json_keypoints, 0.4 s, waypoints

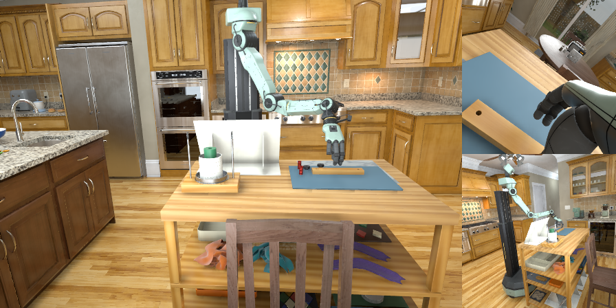R 640 343 79, 0 0 -100, 98 -21 0, 64, tips 19 15 149, 31 97 150, 8 98 150, -14 48 80. Base. Camera 1943 -246 496, -96 7 -27, 9 100 -3
{"arm": {"points": [640.5, 343.2, 198.5, 599.4, 351.6, 78.5, 681.4, 334.0, 78.5], "thumb": [19.4, 14.5, 148.7], "index": [31.0, 97.3, 150.1], "middle": [7.8, 97.8, 150.3], "ring": [-13.7, 48.2, 79.9]}, "base": [0.0, 0.0, 0.000]}

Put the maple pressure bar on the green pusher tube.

{"arm": {"points": [637.6, 353.8, 185.2, 596.0, 362.9, 65.4, 678.3, 345.2, 65.1], "thumb": [19.4, 14.3, 148.7], "index": [31.0, 97.5, 150.1], "middle": [7.8, 97.9, 150.3], "ring": [-13.7, 48.1, 80.0]}}
